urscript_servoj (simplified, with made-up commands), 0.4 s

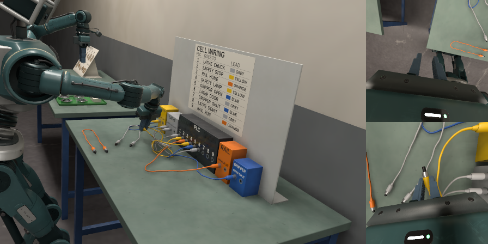R joints 82 14 -92 65 -79 70 -54, 540 6 58, -6 34 -94, 98 20 1, 13. L joints 151 76 -121 116 115 -110 40, 328 360 314, 0 0 -100, 0 -100 0, 28. Torso joints 412. Base. Camera -57 -1382 572, 48 83 -29, 88 -47 11
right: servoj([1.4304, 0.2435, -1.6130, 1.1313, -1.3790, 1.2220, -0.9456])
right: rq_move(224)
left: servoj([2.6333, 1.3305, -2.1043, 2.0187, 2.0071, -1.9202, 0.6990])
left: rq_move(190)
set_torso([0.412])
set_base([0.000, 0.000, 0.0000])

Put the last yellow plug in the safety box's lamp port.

right: servoj([1.5056, 0.3166, -1.6827, 1.3591, -1.5398, 1.0907, -0.2115])
right: rq_move(255)
left: servoj([2.6333, 1.3311, -2.1043, 2.0195, 2.0068, -1.9205, 0.6995])
